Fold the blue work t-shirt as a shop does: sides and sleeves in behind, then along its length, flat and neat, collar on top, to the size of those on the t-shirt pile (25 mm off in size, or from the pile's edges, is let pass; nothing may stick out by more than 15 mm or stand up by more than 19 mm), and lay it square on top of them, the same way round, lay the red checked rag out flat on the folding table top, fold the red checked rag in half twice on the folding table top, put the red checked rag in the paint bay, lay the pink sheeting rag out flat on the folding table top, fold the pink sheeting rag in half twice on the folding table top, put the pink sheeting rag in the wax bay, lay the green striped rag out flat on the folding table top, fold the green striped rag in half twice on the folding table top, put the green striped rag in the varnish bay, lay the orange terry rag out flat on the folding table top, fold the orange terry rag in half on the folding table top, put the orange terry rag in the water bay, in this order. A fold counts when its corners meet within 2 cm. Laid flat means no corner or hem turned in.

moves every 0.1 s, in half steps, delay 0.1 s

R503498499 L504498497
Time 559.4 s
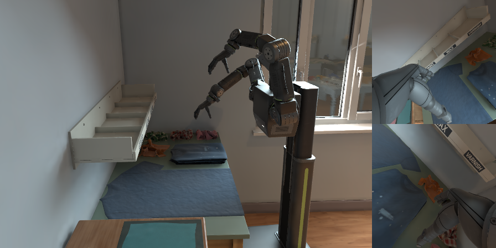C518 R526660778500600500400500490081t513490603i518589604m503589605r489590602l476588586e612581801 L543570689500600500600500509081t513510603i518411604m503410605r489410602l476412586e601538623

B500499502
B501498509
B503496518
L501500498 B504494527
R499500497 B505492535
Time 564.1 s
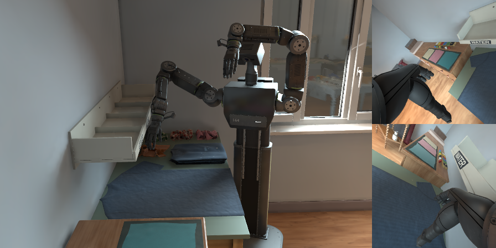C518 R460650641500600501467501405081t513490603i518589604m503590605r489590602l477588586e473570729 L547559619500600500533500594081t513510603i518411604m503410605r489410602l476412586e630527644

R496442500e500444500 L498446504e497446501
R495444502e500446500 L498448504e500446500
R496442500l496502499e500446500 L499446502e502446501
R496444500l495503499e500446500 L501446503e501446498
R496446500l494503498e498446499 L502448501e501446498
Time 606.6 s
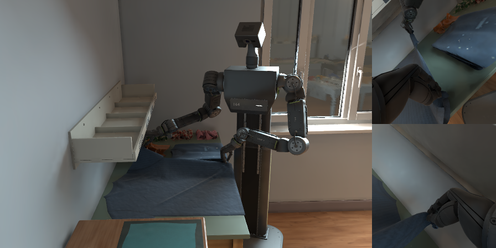C518 R433678703446582482422443473000t513531605i518543606m504542607r490539603l477540592e539638751 L553697683500600505599500487000t513470604i518461605m503461606r490461603l477460592e639657636

R500526515500500496500 L500518515494498499500
R500534515501500494500 L500524518494500499500
R500530500507500494500 L500522509498500499500
R499520478514500493500 L500516496504500500500
R499506451519498498500 L501506478511500501500
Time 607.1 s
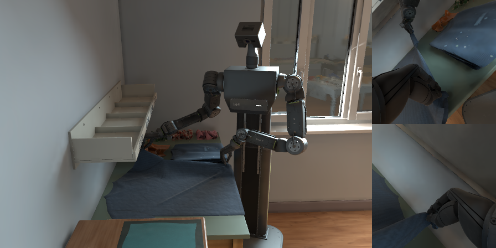C518 R433683705449584483420446472000t513531605i518543606m504542607r490539603l477540592e537638751 L553701686501600502599499488000t513470604i518461605m503461606r490461603l477460592e638658638

R499498431520498500500 L501500465515500500500
R499494422519498502500 L502496459517500501500
R500490419516498503500 L502494457519500502500e511480452
R499490418516498503500 L502494457520498500500
R500492416515498500500 L500496458520500500500
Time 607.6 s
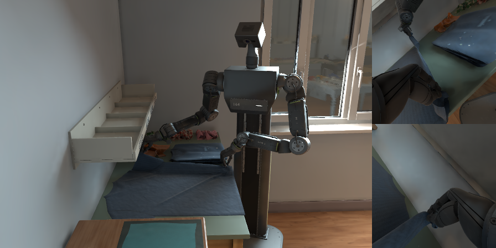C518 R433683691449586494421450464000t513531605i518543606m504542607r490539603l477540592e533644744 L553701679500599512599501488000t513470604i518461605m503461606r490461603l477460592e641655630

R500494416516498499500e461526460 L500498458518500500500
R500498419517498497500e457524460 L501498461517500501500
R500502419517498497500e456524457 L502500463517500501500
R502506419518498495500 L502502463517500501500
R503510422518498495500 L502504463516500499500
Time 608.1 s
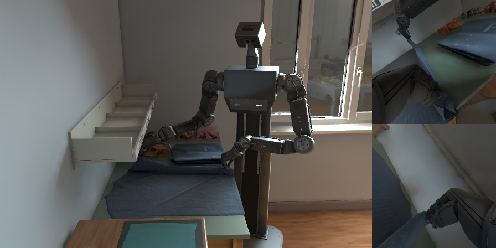C518 R432683674450586504421456458000t513531605i518543606m504542607r490539603l477540592e524650735 L553700672500597525599503488000t513470604i518461605m503461606r490461603l477460592e642650622

R503514422519498493500 L504506464516500499500
R502520424519498493500 L503506466515500500500
R501524428519500491500 L503508466515500500500
R500528429519502491500 L503508466515500500500
R500530429520502490500 L502508463513498500500
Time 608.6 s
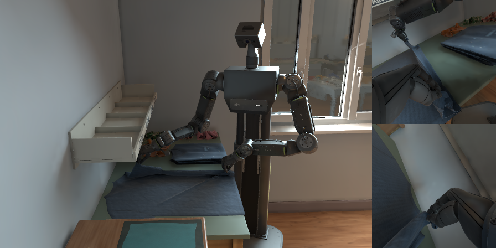C518 R433687659454587515419466452000t513531605i518543606m504542607r490539603l477540592e517654721 L553702665500593536599504488000t513470604i518461605m503461606r490461603l477460592e643646615

R500532429519504487500 L504510464513500501500
R502534430519504487500 L504514464511500501500
R501540432518506484500 L504518467511500501500
R501544436519506482500 L504520469511500501500
R499548440518506480500 L503522470509500500500
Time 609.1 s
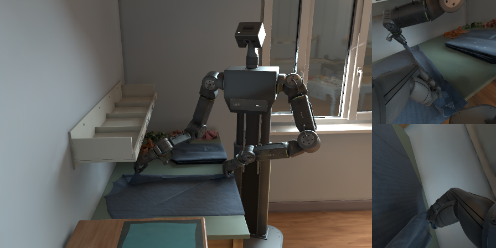C518 R433695645463588529415480451000t513531605i518543606m504542607r490539603l477540592e511657703 L553705657500590544599505489000t513470604i518461605m503461606r490461603l477460592e641641609

R499550446518508480500 L502522472509500500500e474472470
R500548452516506479500 L500520476e474474475
R501544461515506483500 L501518478506498501500
R501534470511504485500 L501514483
R501524478507504490500 L501510489
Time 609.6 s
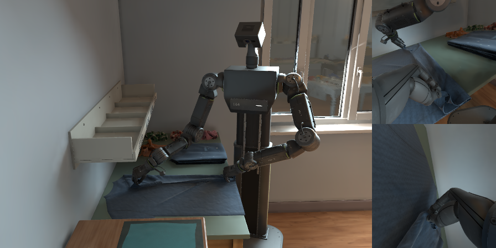C518 R433706634477587543411500454000t513531605i518543606m504542607r490539603l477540592e507655687 L553709652500587549599506490000t513470604i518461605m503461606r490461603l477460592e637636604

hold
R503504495 L501502498
hold
hold
hold
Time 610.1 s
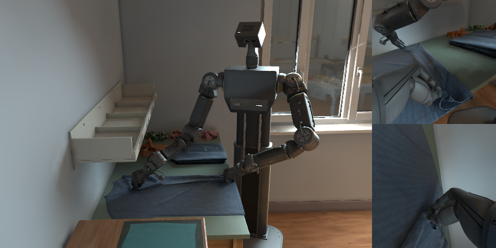C518 R433708632480587544411503455000t513531605i518543606m504542607r490539603l477540592e506654683 L553710651500587550599506490000t513470604i518461605m503461606r490461603l477460592e636636604

hold
hold
L503498504
L502498505
hold
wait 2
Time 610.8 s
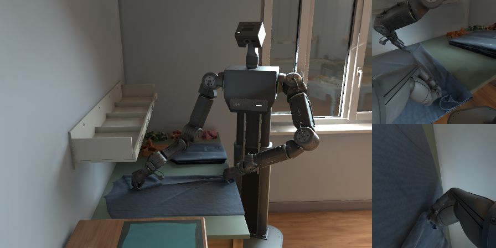C518 R433708632480587544411503455000t513531605i518543606m504542607r490539603l477540592e506654683 L553710651500587550599506490000t513470604i518461605m503461606r490461603l477460592e636636604

R501498498t504535481 L504498502t504469484i497518490m501510494
Rt502524489i498490495m499495496r499506501l498506501 L505498498t502478490i498509495m500502497r499494501l498494501
R502498496501502498500t500502498i499509500m499509498r499516501l498516502 L504498495502502501500t500498499i500491501m500491499r499484501l497484501
R503498495t499485500i500518500m499517499r499524500l499522501 L504498495t499514501i501478501m500480500r498476500l498478501
R503496495t500481500i501517500m501519499r500518499l502520499 L502498496t500518501i499479501m501478500r500482499l501480499
R503496495i501515500m501516500r501510499l502512498 L502498496t500517501i499482499m500484500r501490499
